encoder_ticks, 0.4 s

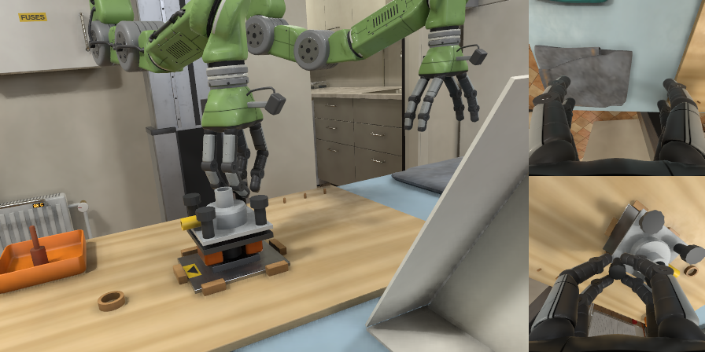R joints -12 -5 75 29 137 123 -154, 534 -98 118, 0 0 -100, 55 -84 0, 10, tips 19 -14 146, 18 13 147, -18 13 147, -18 -13 147. L joints 25 -7 67 52 122 146 -174, 478 386 153, 0 0 -100, 0 -100 0, 126, tips 18 74 147, 18 -74 147, -18 -74 147, -18 74 147. Torso joints 812. Base. Camera 1091 -290 280, -89 38 -25, 41 91 -9
1907,1990,2901,2383,3609,3449,300,10,19,-14,146,18,13,147,-18,13,147,-18,-13,147,2337,1964,2808,2644,3432,3706,71,126,18,74,147,18,-74,147,-18,-74,147,-18,74,147,812,0,0,2048

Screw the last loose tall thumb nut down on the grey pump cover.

1907,1990,2904,2379,3608,3449,273,10,19,-13,146,18,13,147,-18,14,147,-18,-13,147,2337,1963,2808,2644,3432,3706,71,126,18,74,147,18,-74,147,-18,-74,147,-18,74,147,812,0,0,2048
